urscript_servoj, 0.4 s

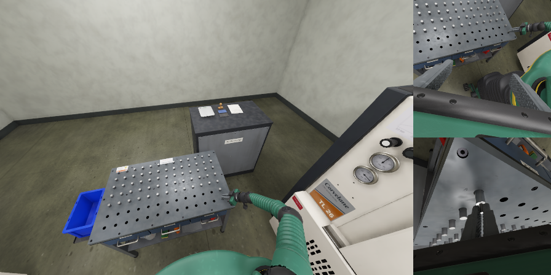R joints 55 115 48 60 -18 18 -99, 572 -257 847, 47 48 -74, -71 70 0, 7. L joints 59 -1 -31 126 28 85 51, 190 381 1393, 47 -43 -77, -52 -84 15, 110. Torso joints 930. Base. Head -12 42. Camera 123 -28 1924, 72 -15 -67, -21 -98 0
servoj([0.9644, 2.0111, 0.8376, 1.0556, -0.3139, 0.3178, -1.7316]) # right
rq_move(239) # right
servoj([1.0368, -0.0143, -0.5351, 2.1947, 0.4866, 1.4841, 0.8902]) # left
rq_move(0) # left
set_torso([0.930])
set_base([0.000, 0.000, 0.0000])
set_head([-0.2109, 0.7331])

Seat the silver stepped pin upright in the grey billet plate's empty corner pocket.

servoj([0.9459, 2.0646, 0.8633, 0.9760, -0.3176, 0.3455, -1.7632]) # right
rq_move(255) # right
